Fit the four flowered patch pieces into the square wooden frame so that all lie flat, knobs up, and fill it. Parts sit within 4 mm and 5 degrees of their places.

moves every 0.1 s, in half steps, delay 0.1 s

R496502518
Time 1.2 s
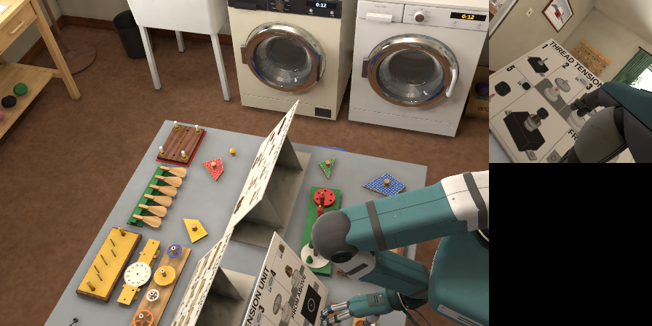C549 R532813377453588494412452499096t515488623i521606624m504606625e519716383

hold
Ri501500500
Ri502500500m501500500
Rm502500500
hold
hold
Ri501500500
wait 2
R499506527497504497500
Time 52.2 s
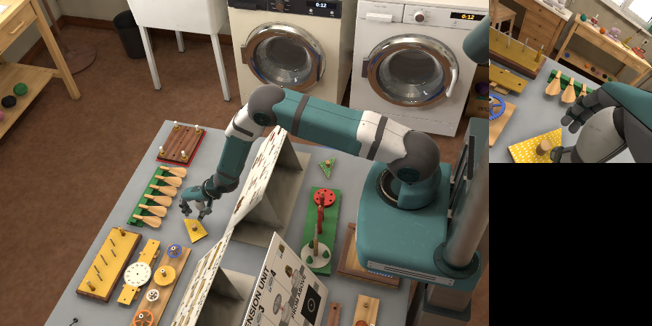C549 R426835482487598487416496554030t515524624i523569625m507569625e491706456

R483528461
hold
hold
hold
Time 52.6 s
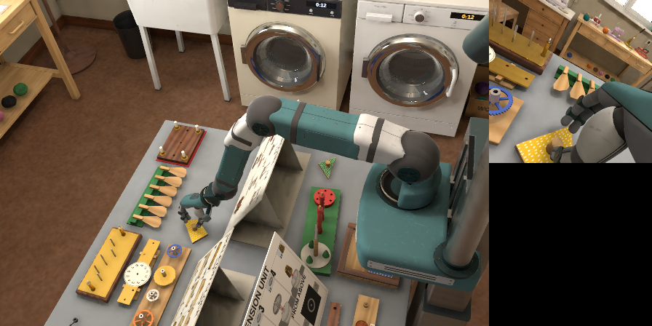C549 R424841481486598487416495554030t515524624i523569625m507569625e490712456

R485516463502504501500
R483530461500506500500t500505500i500495500m500495500
R483534461500506500500t500503500i500498500m500499500
R487530462t500504500i500496500m500496500
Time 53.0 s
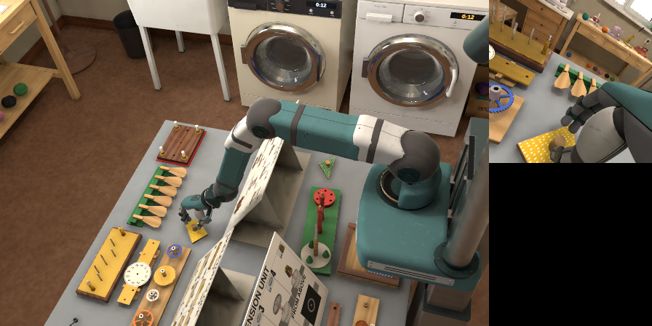C549 R424844481485598486416495555028t515525624i523568625m507568625e490715456

R487518462t500503500m500498500
Rt500502500
R485502463t500503499i500498499m500499499
Rt500504500i500495500m500495500
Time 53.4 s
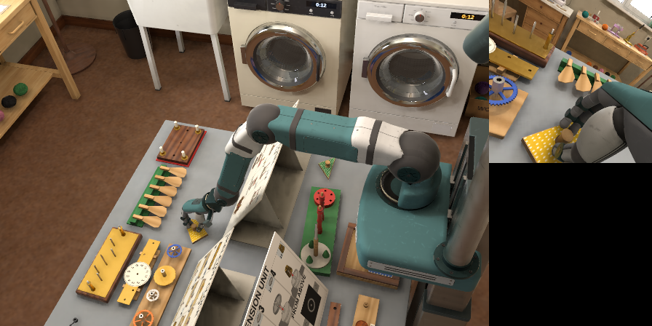C549 R424847480485598486417495555020t515530624i523564625m507564625e490718456

hold
Ri500496500
Ri500499500m500499500
Rt500503499i500498499m500498499
Rt500505499i500497499
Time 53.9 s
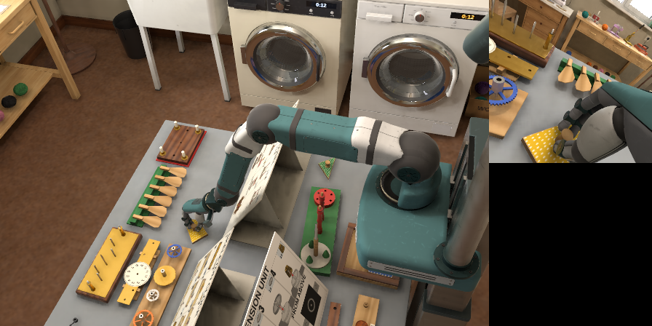C549 R424847480485598486417495555012t515533624i523559625m507560625e490718456

Rm500498499
hold
Rm500497499
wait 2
R486482466t500504499
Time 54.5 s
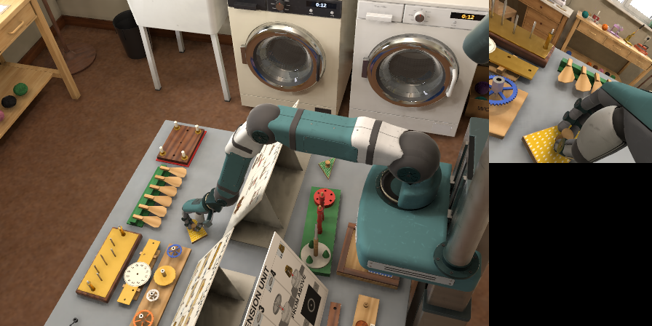C549 R424847480485598486417495555009t515535624i524558625m507559625e490718456

R487458468
R489438469
R493426470503504499500t500503499m499498500
R495420471i500499500
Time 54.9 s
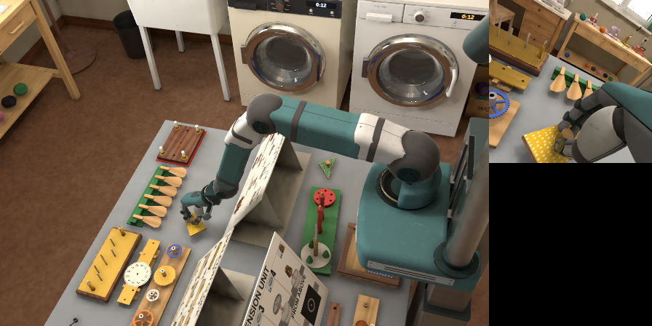C549 R425837481485598486417495556009t515535624i524558625m507559625e491710456

R497416472503504497500
R500412475503506497500t500504499i500498500
R503406478m500497499
R506402481505506497500
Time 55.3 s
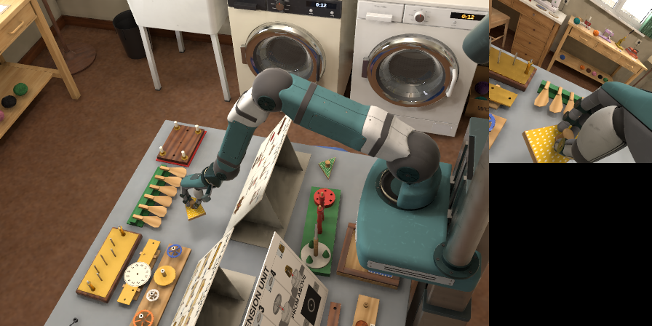C549 R428818484485598487418495557008t515535624i524558625m506559625e495693456

R508402484505508497500
R511404487505508497500
R516406490505510497500
R520412496503512497500
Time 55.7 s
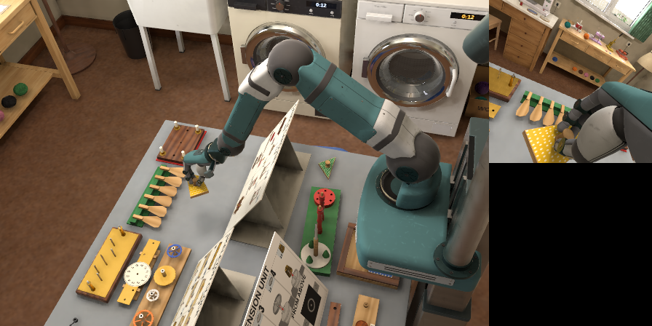C549 R434796490484598489420494560008t516535624i524557625m506559625e505674455

R527420502503512497500
R535430509505514497500
R539440517505516497500
R543452523505518497500
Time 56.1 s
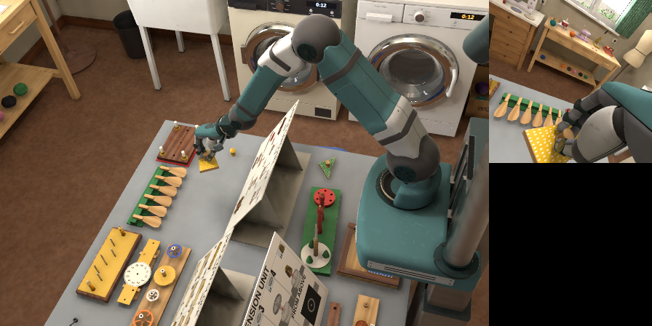C549 R446779500483598491426493567008t516535624i524557625m506558625e518660454

R546462526506520496500
R544470527506518496500
R536476525506518496500
R530482518505518497500
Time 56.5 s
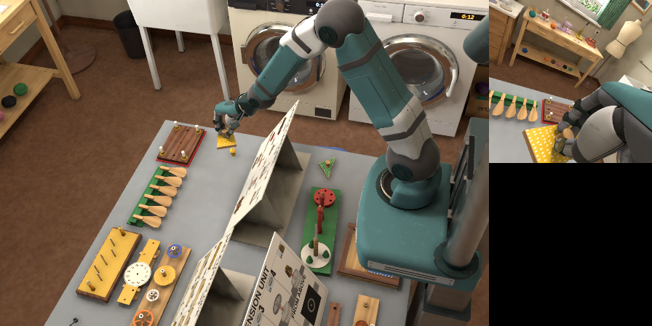C549 R461771513483598495434492575008t516535624i524557625m506558625e530652455

R522484511505516497500
R513488504504512495500
R503490499504510495500
R488496485503508497500
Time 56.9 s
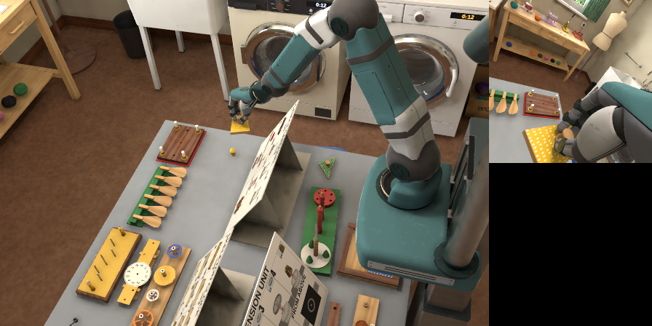C549 R471767522483598497441492580008t516535624i524557625m506558625e536649456

hold
hold
hold
R484502484503508497500
R501502504503514497500i499498499
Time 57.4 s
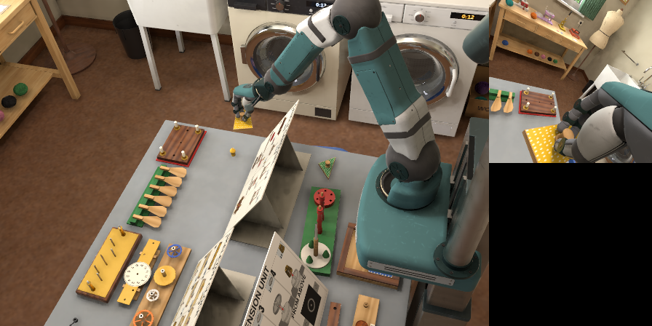C549 R473767523483598498442492581008t516535624i524557625m506558625e538649457

R516500522501518498500
R527500534501520496500
R532500538503522497500
R528502537503520497500
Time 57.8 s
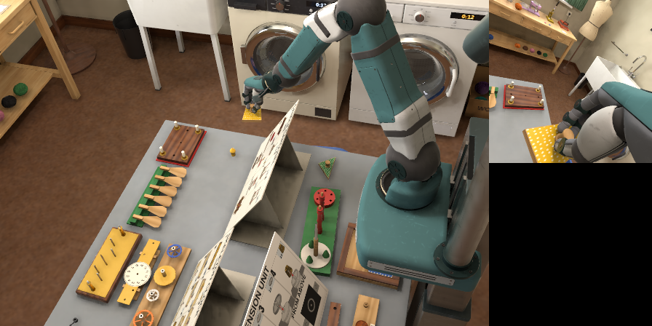C549 R482767534483598499451492587008t515535624i523557625m506558625e541649460

R517502527503516497500
R504502514501512496500
R488502498501508496500
hold
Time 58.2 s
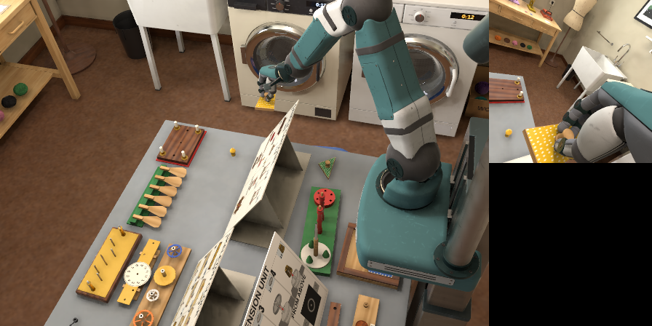C549 R492767544483599501460492591008t515535624i523557625m506558625e544650464

hold
R470500477
hold
B498500504
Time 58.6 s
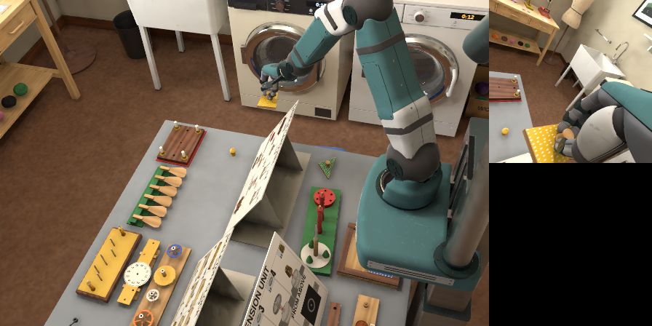C549 R493767545483599501461492592008t515535624i523557625m506558625e545650464

B494500510
B490500518
B485500525
R468500475 B481499533
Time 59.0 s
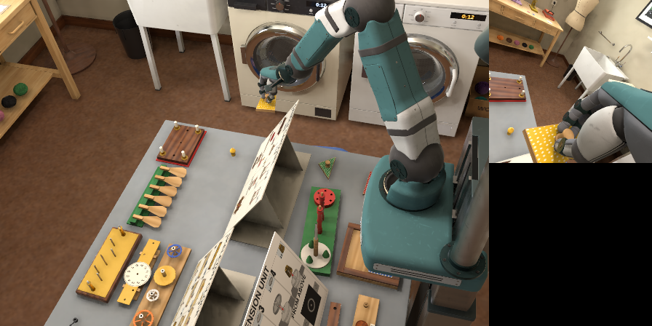C549 R492767541483599500457492590008t515535624i523557625m506558625e546650462

B477499540
R469500473 B474499545
B470499551
R471500472503502499500 B467498558
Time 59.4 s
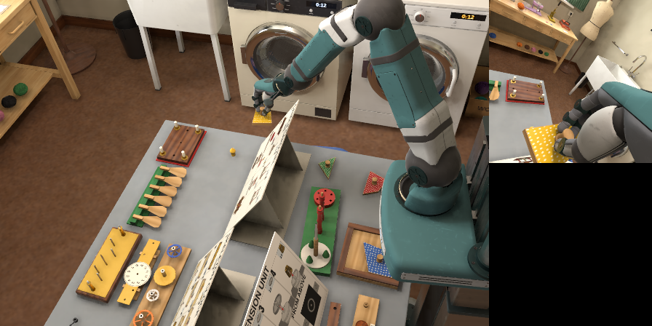C549 R487767526483599498446493584008t515535624i523557625m506558625e550650455

B464498563
B461498566
R475500468 B459497570
B457497576
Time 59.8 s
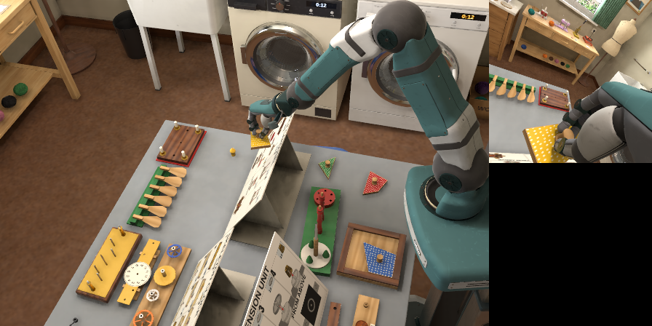C549 R485767501484599495431492572008t515535624i523557625m506558625e560650445

B455497578
B454497579
B452496582
B451496583
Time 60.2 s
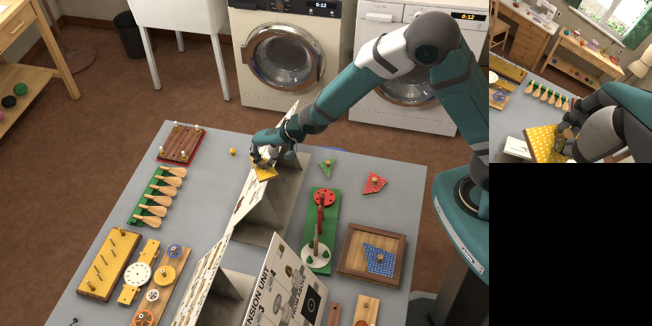C549 R488767470485599491416492553008t515535624i523557625m506558625e574650435

B451496582
Rt499503499m500497498 B452496582
B453496581
B453496580
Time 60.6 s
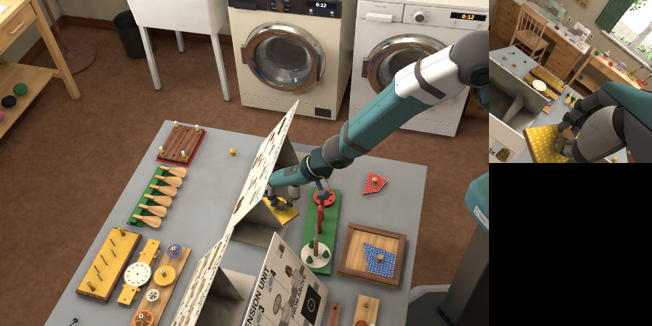C549 R499767434488599490405491531008t515535624i523557625m506558625e589651428

B454496577
B456496575
B458497571
B461497566
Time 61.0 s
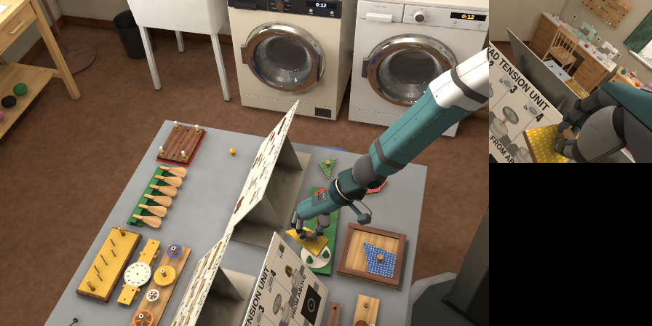C549 R516767412491599486401492508008t515535624i523557625m506558625e606652425

B463497563
B466497558
B469498551
R500502494 B473498545
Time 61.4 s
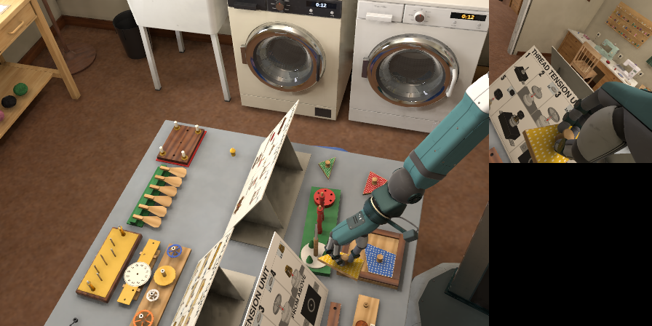C549 R535767396494599485401492489008t515535624i523557625m506558625e621652426

R500500500 B477498539
B480499533
R497500501 B484499525
B489499520
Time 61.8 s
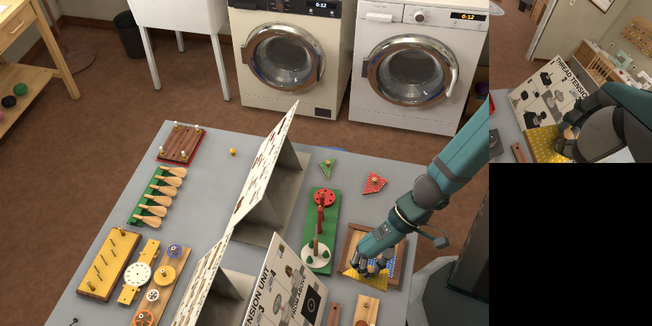C549 R547767389495599485403492478008t515535624i523557625m506558625e630652428

B493499514
R498500499
B493499503
B481499502
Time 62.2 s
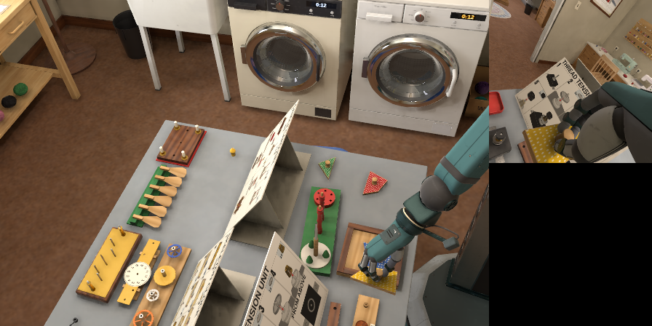C549 R550767387496599485404492475008t515535624i523557625m506558625e633652430

B466499499
B454500494
B446500493
B442500494
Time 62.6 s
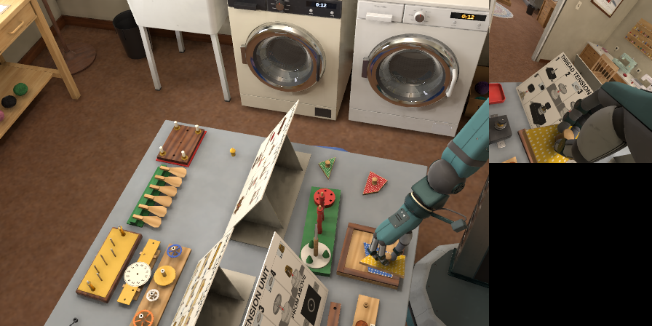C549 R558767400496599485404492474008t515535624i523557625m506558625e639652441

B442500494
B447501494
B456501494
B468501496
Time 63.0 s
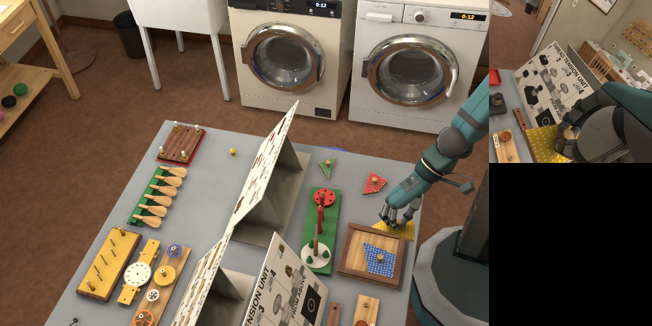C549 R569767423496599484404492474008t515535624i523557625m506558625e649652463

B482501498
hold
hold
hold
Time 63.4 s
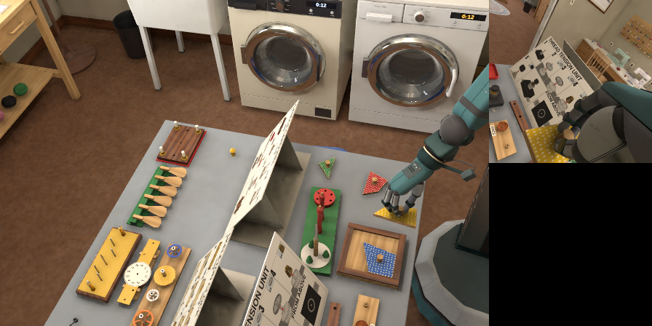C549 R571767430496599484404492475008t515535624i523557625m506558625e653652472

hold
hold
hold
hold
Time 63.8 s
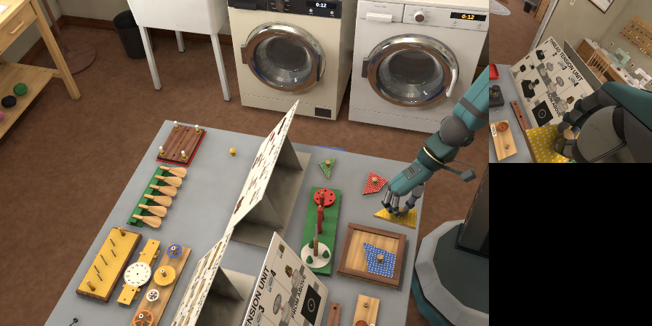C549 R571767429496599484404492475008t515535624i523557625m506558625e653652472

hold
hold
R503526503 B500500500
R504556506502500501500
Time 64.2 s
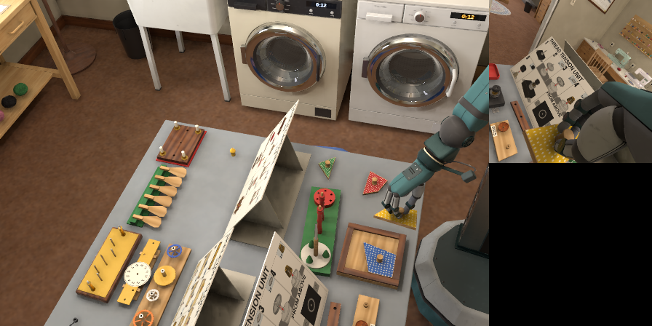C549 R571768429495599484404492475008t515535624i523557625m506558625e653652472

R503578516
R504588527504502499500
R505592535504502499500
R506590540504502499500
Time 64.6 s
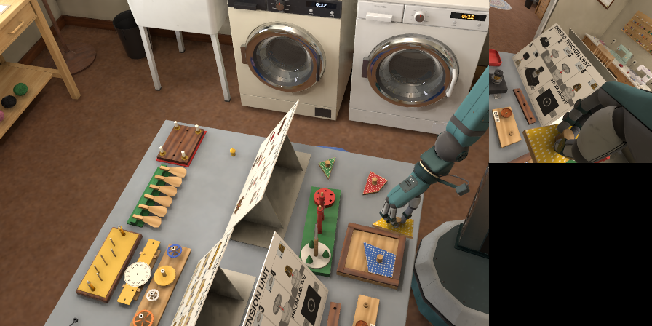C549 R572785433496599487404493475008t515535624i523557625m506558625e645659469

R505590542504502499500
R505590544504504499500
R505590544504504499500
R505590542504504499500
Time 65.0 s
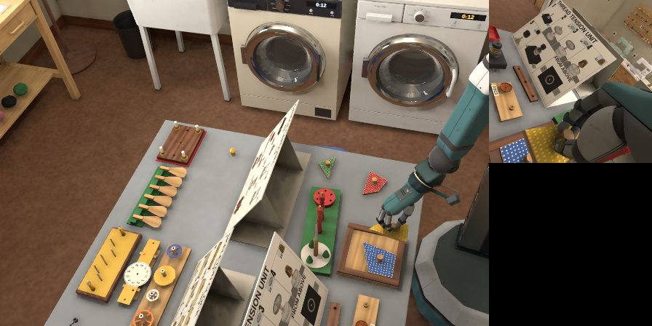C549 R573805442497599490403494477008t515535624i523557625m506558625e633671468

R505590542505502497500
R506590540505502497500
R505590535504504499500
R503586528
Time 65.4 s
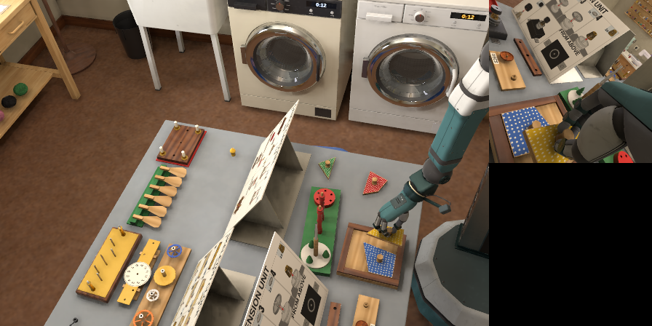C549 R574825450498600494402497479008t515535624i523557625m506558625e624686469

R502570520502502501500
R503550511
R501526504
R499508502
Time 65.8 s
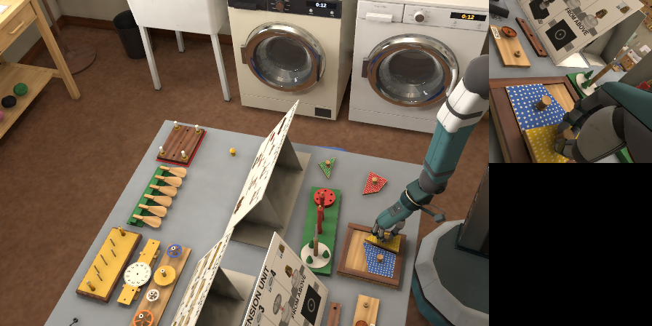C549 R575839454498600495402497480008t515535624i523557625m506558625e618700470

hold
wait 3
R499498502
R497496503t499504499i500499500m500498500
hold
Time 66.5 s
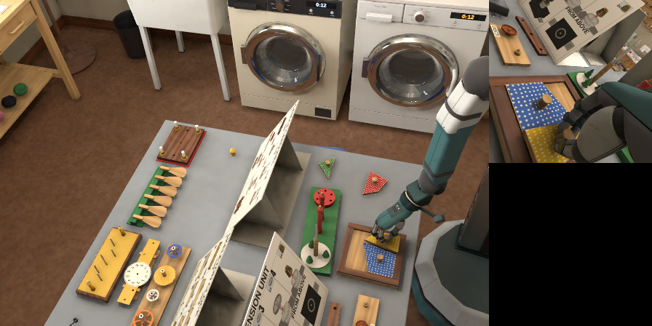C549 R575839454498600495402497480008t515535624i523557625m506558625e618701470

hold
hold
R502498501497502508500
R504498501494504513500
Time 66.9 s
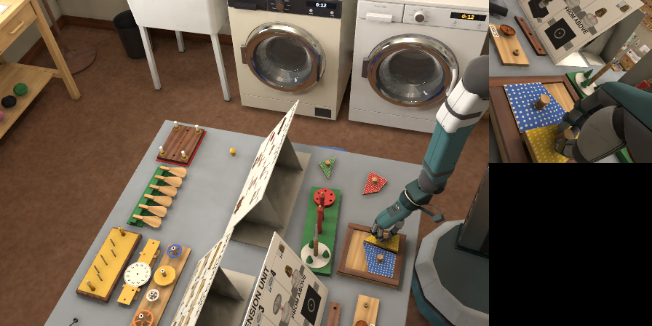C549 R574839454498600495402497480008t514535624i524557625m506559626e618701471

R504500501493504515500
R501500503493504515500
R501506503495502509500
R502510501
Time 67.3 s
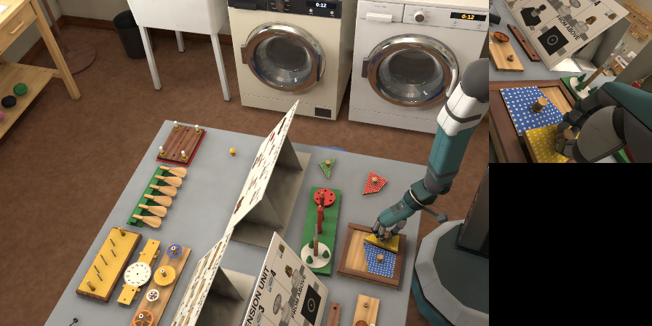C549 R574838455488599490402486483008t514535624i524557625m506559626e617703471

R502508501
R504502501
R504502501500500500500
R502504501501500498500t501504499m500497498
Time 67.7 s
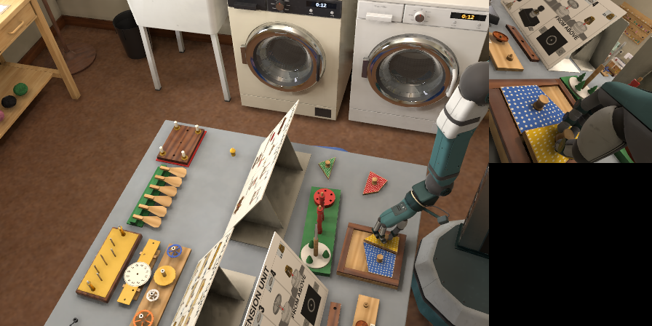C549 R575840455486598490403485483008t514535624i524557625m506559626e617705471

R496508499504500489500
R494512498506500481500
R494510498504500487500
R498504499502500494500
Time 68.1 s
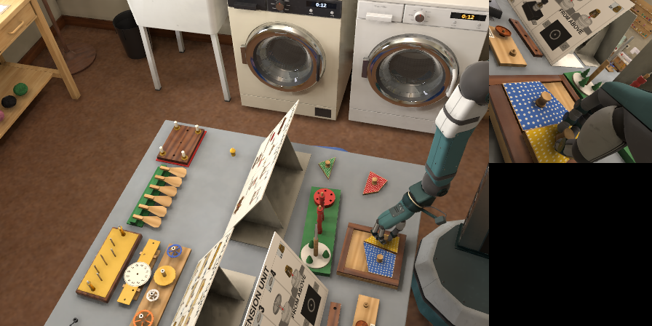C549 R575842455494599492402492483007t515536624i524557625m506559625e617705471

R501500498
hold
hold
Rt500502500m500498500
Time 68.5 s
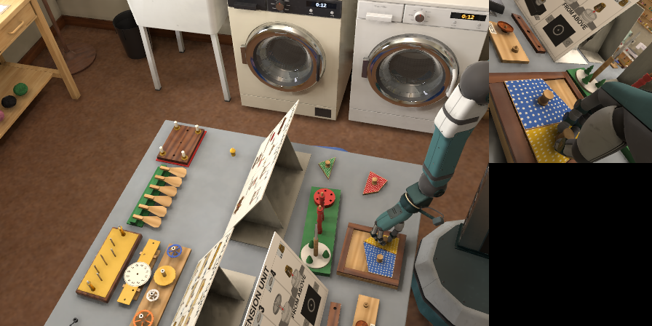C549 R574842455496600492402495483007t515536624i524557625m506559625e617705471

Rt500501500i500499500m500499500
R501498498t500499500i500501500m500501500
Rt500497500i500503500m500503500
Rt500495500i500506500m500505500
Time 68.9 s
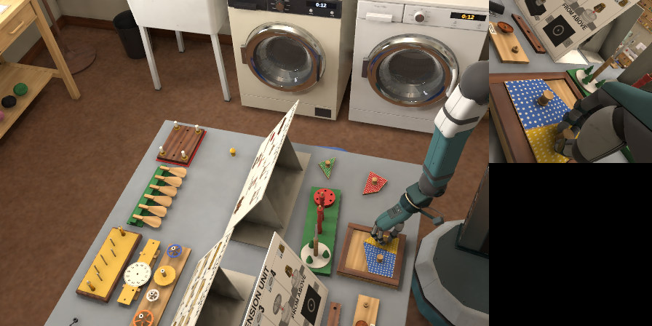C549 R574842454496600492402495483010t515534624i524558625m506560625e617704471

Rt500493500i500509500m500508500
hold
R500500500t500496500m500503500
hold
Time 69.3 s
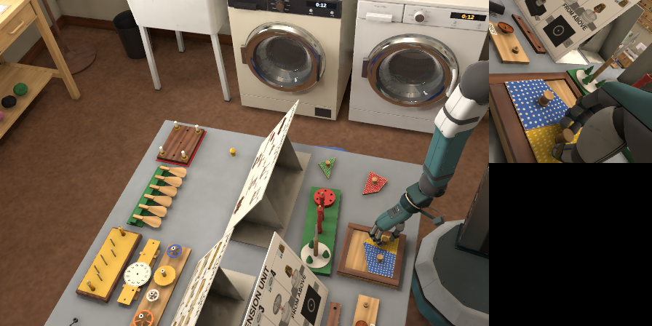C549 R575842454496600492402495483024t515528624i524567625m506568625e617704470

hold
R500496500t500499500i500501500
R501474504500502500500m500501500
R502454513496508499500t500494500i500506500m500506500
R508450545489524494500
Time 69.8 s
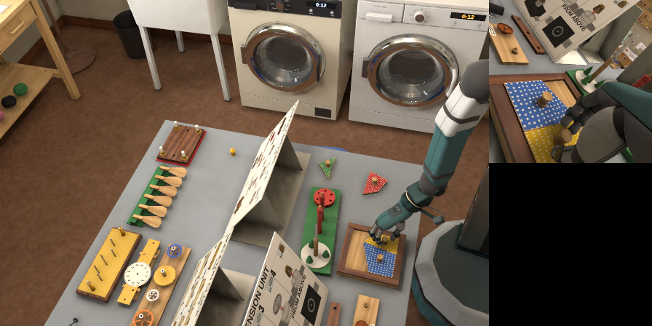C549 R574840455496600492402495483027t515526624i524568625m506568625e617702471

R511458575484538491500t501494500i500505500m500505500
R514474591480546489500t501492500i500507500m500507500
R517490596478552489500t500495500i500505500m500505500
R516500598478554491500t500489500i500510500m500510500
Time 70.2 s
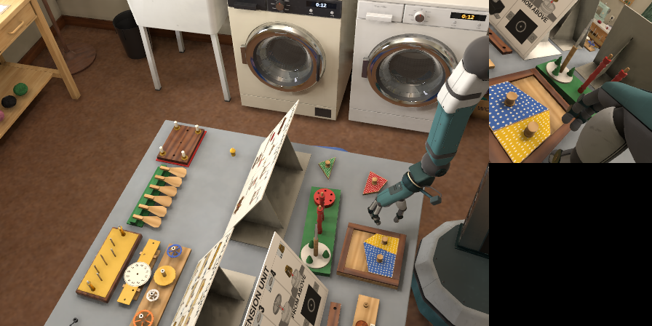C549 R577831468498598482400500509041t515519624i524575625m506575625e618693480

R516504598480552491500t500495500i500504500m500504500
R515508600480552491500t500488500i500512500m500512500
R517510601479554493500t500496500i500504500m500504500
R518512599480554496500t500487500i500513500m500513500
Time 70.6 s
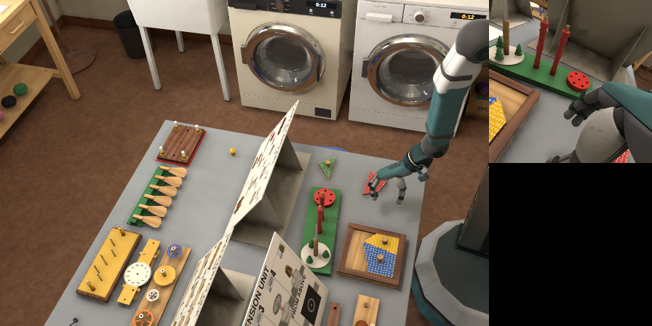C549 R580831488495594467412511547060t515509624i524584625m506584625e618692494

R519516597480554496500t500495500i500504500m500505500
R519518597480552496500t500487500i500510501m500513500
R520518593482550496500t500494500i500506500m500506500
R517518575485542499500t500491499i500508499m500510500
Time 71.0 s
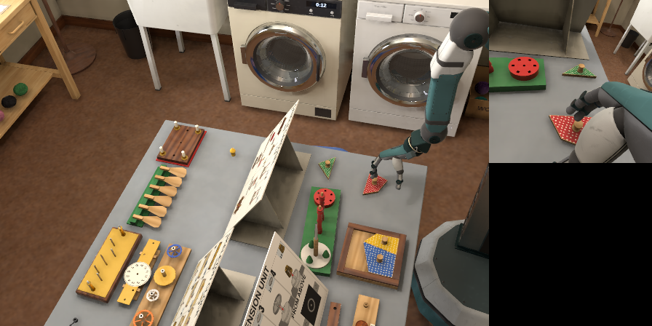C549 R583834507482589457438524575083t515498625i524595626m506595626e619694509

R513516555490530499500i500505498
R506508532496516499500t500496499
R502502513500504500500
Ri500504499
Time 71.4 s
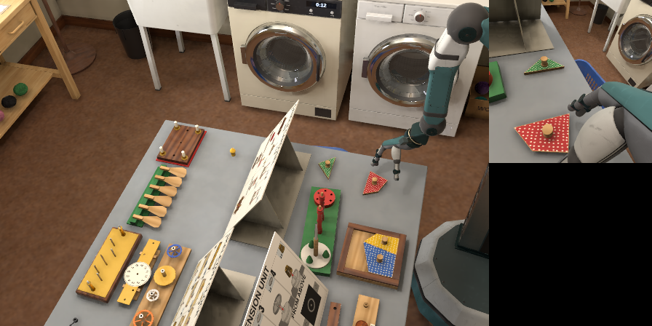C549 R585837519473585455457531585096t515490624i524601626m506605626e620697517

hold
R502500501
hold
R500508500
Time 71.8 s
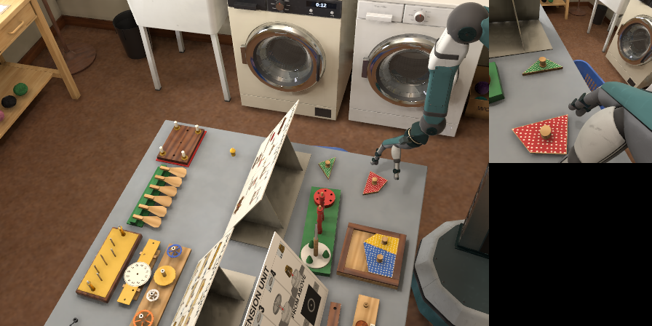C549 R585837519473585456457530585096t515489623i524604625m506605626e620697518

R499524497
R497534497
R498534499
R497526497500498500500
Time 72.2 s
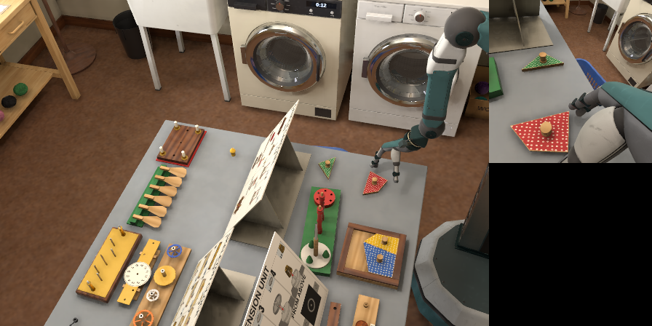C549 R585842519473585455457531585096t515489623i524604625m506605626e619702518

R492512491
R482502485500496500500
R469498479500492500500
R459500472500490500500
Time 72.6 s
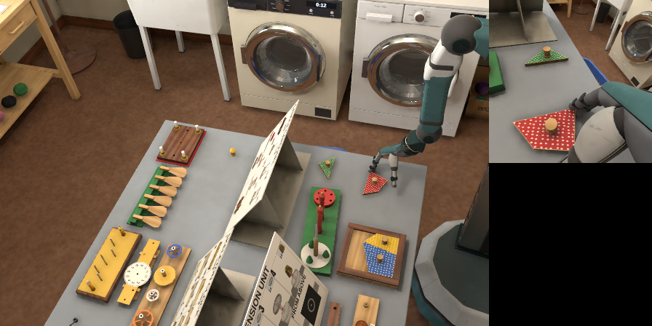C549 R583845517474585455455531584096t515489623i524604625m506605626e618705516

R454500466500490500500
R458500456500488500500
R464498450500488500500
R470498446500486500500
